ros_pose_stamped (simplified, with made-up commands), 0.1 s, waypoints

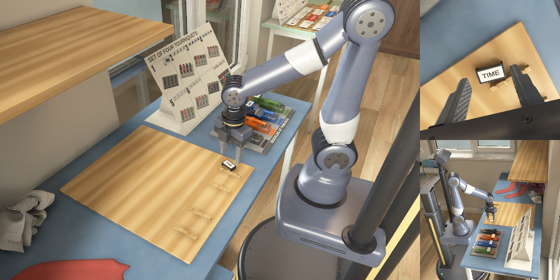R 343 66 55, 0 0 -100, -91 42 0, 53. Base. Camera 138 769 698, 28 -73 -63, -93 -37 0
pose: {position: {x: 0.3429, y: 0.0656, z: 0.0553}, orientation: {x: -0.537, y: 0.844, z: -0.001, w: 0.001}}
gripper: {position: 0.0525}
base: {forward: 0.0000, left: 0.0000, turn_left: 0.000}

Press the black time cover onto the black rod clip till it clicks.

pose: {position: {x: 0.3433, y: 0.0655, z: 0.0558}, orientation: {x: -0.534, y: 0.845, z: 0.002, w: 0.002}}
base: {forward: 0.0000, left: -0.0004, turn_left: 0.000}
